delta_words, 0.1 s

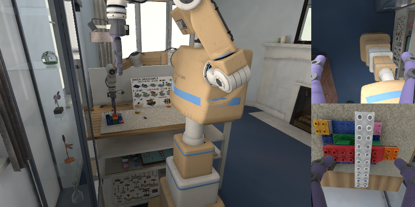R -324 520 1263, 0 100 -2, 32 -2 -95, 105, tips 0 -59 147, 0 63 147. L -125 95 601, -4 100 -1, -24 0 97, 126, tips 0 75 146, 0 -74 147. Base. Camera 641, 0 35 94, 100 1 0

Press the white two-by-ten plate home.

R right 0 open 21t500485499i500511499 L right 0 B500500500
